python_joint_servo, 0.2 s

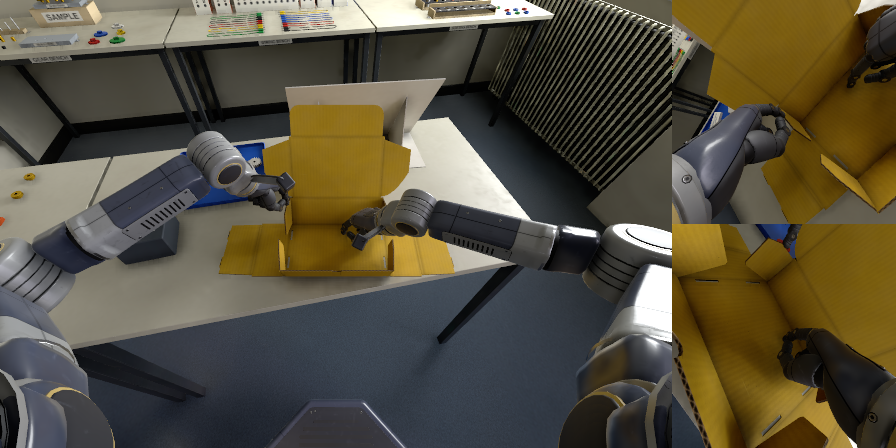R joints 37 71 -103 90 53 -47 31, 513 -67 864, -4 -2 -100, 82 57 -5, 0, tips 33 79 95, 29 110 121, 5 40 64, -10 38 59, -22 37 55. L joints 43 71 -82 93 56 -75 34, 530 152 953, -16 4 -99, -95 25 17, 0, tips 33 -78 94, 29 -109 121, 5 -40 64, -10 -38 58, -22 -37 54. Torso joints 608. Base. Head 0 52. Camera 107 0 1463, 62 0 -78, 0 -100 0
right.servo_j([0.650, 1.237, -1.804, 1.579, 0.930, -0.813, 0.541])
right.gripper.move(0.000)
right.move_thumb(0.033, 0.079, 0.095)
right.move_index(0.029, 0.110, 0.121)
right.move_middle(0.005, 0.040, 0.064)
right.move_ring(-0.010, 0.038, 0.059)
right.move_little(-0.022, 0.037, 0.055)
left.servo_j([0.752, 1.240, -1.440, 1.627, 0.985, -1.312, 0.585])
left.gripper.move(0.000)
left.move_thumb(0.033, -0.078, 0.094)
left.move_index(0.029, -0.109, 0.121)
left.move_middle(0.005, -0.040, 0.064)
left.move_ring(-0.010, -0.038, 0.058)
left.move_little(-0.022, -0.037, 0.054)
torso.move(0.608)
base.move(0.000, 0.000, 0.000)
head.move(0.002, 0.901)

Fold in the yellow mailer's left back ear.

right.servo_j([0.624, 1.243, -1.809, 1.552, 0.960, -0.837, 0.528])
right.move_thumb(0.032, 0.078, 0.094)
right.move_index(0.030, 0.106, 0.123)
right.move_ring(-0.010, 0.038, 0.058)
left.servo_j([0.750, 1.240, -1.439, 1.620, 0.988, -1.312, 0.580])
left.move_thumb(0.033, -0.079, 0.094)
left.move_index(0.028, -0.109, 0.121)
left.move_little(-0.021, -0.038, 0.054)
head.move(0.004, 0.898)
